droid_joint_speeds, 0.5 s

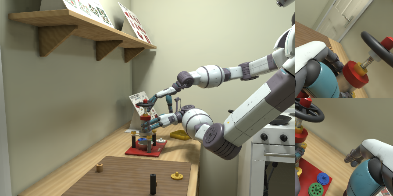R joints 82 65 -75 107 49 -45 41, 758 -315 194, 17 4 -98, 96 22 17, 119, tips 21 -14 152, 30 130 154, 6 130 154. L joints 56 -6 -64 74 -43 -107 164, 776 -133 149, 94 5 -34, 5 -100 0, 42, tips 20 -28 153, 28 -90 154, 5 -90 154. Torso joints 520. Base. Camera 281 1089 457, 37 -92 -12, -93 -37 -1

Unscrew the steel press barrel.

[0.00, 0.00, 0.00, 0.00, 0.00, 0.00, 0.00, 0.00, 0.000, 0.000, 0.000, 0.000, 0.000, 0.000, 0.000, 0.000, 0.000, 0.10, 0.04, -0.13, 0.01, 0.16, -0.08, 0.08, 0.77, -0.003, -0.001, 0.000, 0.000, 0.000, 0.000, 0.000, 0.000, 0.000, 0.000, 0.000, 0.000, 0.000]
